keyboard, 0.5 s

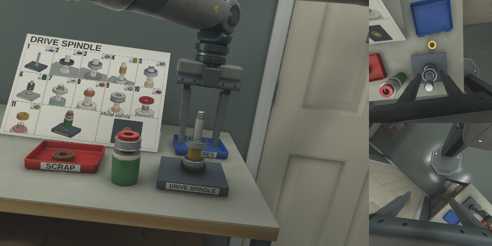R 472 -71 710, 0 100 0, -81 0 -59, 128. L 56 193 598, 0 100 0, 100 0 5, 62. Base. Camera 1173, 3 26 97, 99 -13 0

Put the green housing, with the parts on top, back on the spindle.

L> a2 r71 s2 z15
